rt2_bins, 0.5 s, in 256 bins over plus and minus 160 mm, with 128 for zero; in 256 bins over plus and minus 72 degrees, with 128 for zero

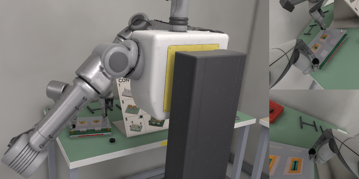R 509 76 65, 0 0 -100, 81 -58 0, 12, tips 15 30 134, 16 68 135, 7 48 68, -11 47 60. L 441 270 64, 0 0 -100, -81 58 0, 11, tips 16 -33 134, 16 -71 135, 7 -49 68, -11 -46 60. Base. Camera -638 564 589, 83 -48 -30, -49 -87 4

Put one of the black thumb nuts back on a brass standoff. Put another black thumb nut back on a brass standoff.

0 129 128 127 128 128 50 255 128 128 128 128 128 128 128 128 128 128 128 128 128 129 128 128 128 51 255 128 129 129 128 128 128 128 128 128 128 128 128 128 128 128
